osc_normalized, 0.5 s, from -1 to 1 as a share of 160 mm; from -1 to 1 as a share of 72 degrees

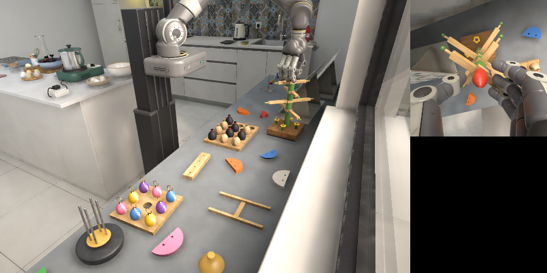R 590 216 1105, 0 0 -100, -35 -94 0, 48, tips 0 -35 176, 30 31 178, 0 36 178, -30 32 178. Base. Camera 839 -1044 1451, -45 76 -48, 87 49 -3

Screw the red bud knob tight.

[0.000, 0.002, 0.055, 0.000, 0.000, 0.000, 0.40, 0.000, 0.000, 0.000, 0.000, 0.006, 0.001, 0.000, 0.000, 0.000, 0.000, 0.000, 0.000, 0.000, 0.000, 0.000]
